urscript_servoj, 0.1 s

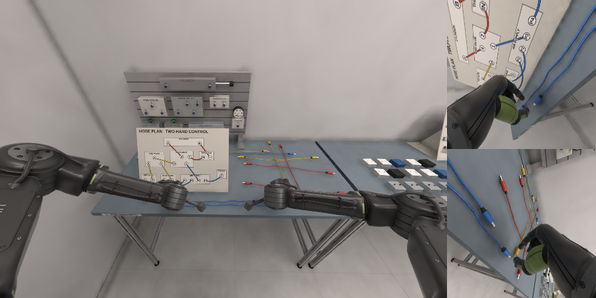R joints 71 43 -96 113 23 -96 63, 482 -251 903, 1 -57 -82, 100 1 0, 9, tips 15 29 124, 16 64 125, 6 43 74, -10 41 66, -21 39 60. L joints 96 33 -127 114 39 -87 84, 474 241 906, -1 57 -82, -100 0 1, 9, tips 15 -30 124, 15 -64 126, 6 -43 73, -10 -40 66, -21 -39 59. Torso joints 465. Base. Head 0 37. Camera 111 0 1448, 80 0 -61, 0 -100 0
servoj([1.2338, 0.7478, -1.6779, 1.9706, 0.3996, -1.6829, 1.0935]) # right
rq_move(231) # right
set_thumb([0.015, 0.029, 0.124]) # right
set_index([0.016, 0.064, 0.125]) # right
set_middle([0.006, 0.043, 0.074]) # right
set_ring([-0.010, 0.041, 0.066]) # right
set_little([-0.021, 0.039, 0.060]) # right
servoj([1.6714, 0.5815, -2.2216, 1.9872, 0.6737, -1.5235, 1.4592]) # left
rq_move(232) # left
set_thumb([0.015, -0.030, 0.124]) # left
set_index([0.015, -0.064, 0.126]) # left
set_middle([0.006, -0.043, 0.073]) # left
set_ring([-0.010, -0.040, 0.066]) # left
set_little([-0.021, -0.039, 0.059]) # left
set_torso([0.465])
set_base([0.000, 0.000, 0.0000])
set_head([0.0003, 0.6488])

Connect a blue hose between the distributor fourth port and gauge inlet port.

servoj([1.2328, 0.7478, -1.6784, 1.9713, 0.3987, -1.6837, 1.0945]) # right
rq_move(255) # right
set_thumb([0.016, 0.041, 0.121]) # right
set_index([0.017, 0.051, 0.122]) # right
set_middle([0.006, 0.043, 0.072]) # right
set_ring([-0.010, 0.041, 0.064]) # right
set_little([-0.021, 0.039, 0.058]) # right
servoj([1.6653, 0.5822, -2.2235, 1.9859, 0.6645, -1.5209, 1.4636]) # left
rq_move(228) # left
set_thumb([0.014, -0.029, 0.125]) # left
set_index([0.015, -0.065, 0.126]) # left
set_middle([0.006, -0.043, 0.074]) # left
set_ring([-0.010, -0.040, 0.067]) # left
set_little([-0.021, -0.039, 0.060]) # left
set_base([0.000, 0.000, -0.0003])
